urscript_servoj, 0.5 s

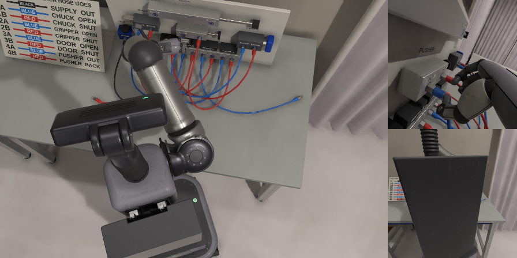R joints 123 -10 6 93 108 76 3, 514 -250 984, 35 -55 -76, -39 -82 41, 12, tips 14 22 90, 14 57 91, 5 36 59, -8 34 53. Torso joints 817. Base. Camera -205 -97 2281, 29 -7 -95, -29 -96 -2
servoj([2.1389, -0.1765, 0.1127, 1.6226, 1.8929, 1.3306, 0.0533])
rq_move(218)
set_thumb([0.014, 0.022, 0.090])
set_index([0.014, 0.057, 0.091])
set_middle([0.005, 0.036, 0.059])
set_ring([-0.008, 0.034, 0.053])
set_torso([0.817])
set_base([0.000, 0.000, 0.0000])

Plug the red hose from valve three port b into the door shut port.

servoj([2.1514, -0.1714, 0.1255, 1.6466, 1.8793, 1.3308, 0.0799])
rq_move(216)
set_thumb([0.015, 0.022, 0.091])
set_middle([0.005, 0.037, 0.062])
set_ring([-0.008, 0.034, 0.055])
set_base([0.000, 0.000, 0.0003])
